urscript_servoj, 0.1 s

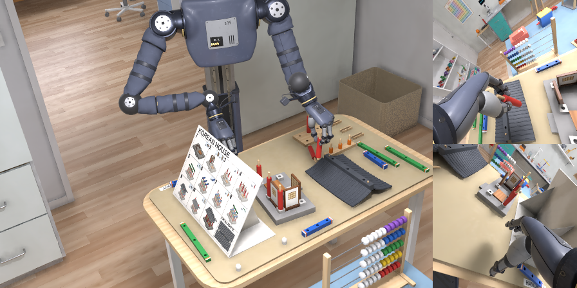R joints 32 35 -89 123 -4 -78 76, 333 -45 102, 0 0 -100, 96 29 0, 96, tips 15 -12 123, 21 106 124, 4 106 125, -13 107 122, -28 104 102. L joints 21 12 -12 107 -10 -100 42, 552 259 232, -1 0 -100, -82 -57 1, 12, tips 15 -33 124, 23 -59 125, 7 -61 125, -10 -42 57, -21 -42 52. Torso joints 821. Base. Camera 2047 -252 1263, -83 8 -55, 15 98 -9
servoj([0.5513, 0.6135, -1.5567, 2.1481, -0.0627, -1.3586, 1.3179]) # right
rq_move(0) # right
set_thumb([0.015, -0.012, 0.123]) # right
set_index([0.021, 0.106, 0.124]) # right
set_middle([0.004, 0.106, 0.125]) # right
set_ring([-0.013, 0.107, 0.122]) # right
set_little([-0.028, 0.104, 0.102]) # right
servoj([0.3698, 0.2102, -0.2126, 1.8748, -0.1801, -1.7388, 0.7304]) # left
rq_move(223) # left
set_thumb([0.015, -0.033, 0.124]) # left
set_index([0.023, -0.059, 0.125]) # left
set_middle([0.007, -0.061, 0.125]) # left
set_ring([-0.010, -0.042, 0.057]) # left
set_little([-0.021, -0.042, 0.052]) # left
set_torso([0.821])
set_base([0.000, 0.000, 0.0000])

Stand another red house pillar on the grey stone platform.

servoj([0.5518, 0.6143, -1.5561, 2.1488, -0.0616, -1.3582, 1.3176]) # right
servoj([0.4851, 0.2040, -0.3137, 1.7266, -0.1922, -1.7442, 0.8735]) # left
rq_move(255) # left
set_thumb([0.015, -0.040, 0.122]) # left
set_index([0.023, -0.057, 0.124]) # left
set_middle([0.007, -0.058, 0.124]) # left
set_ring([-0.011, -0.041, 0.058]) # left
set_little([-0.021, -0.041, 0.053]) # left
set_base([0.000, 0.000, 0.0004])
